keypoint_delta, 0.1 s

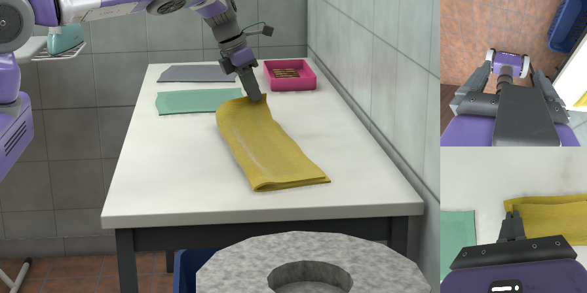R 68 419 1662, 35 93 6, 30 -5 -95, 3. L -555 253 1596, 0 100 0, 100 0 3, 94. Camera 1268, -1 31 95, 100 3 0

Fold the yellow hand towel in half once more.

R501510504502500498499500507 L500500500
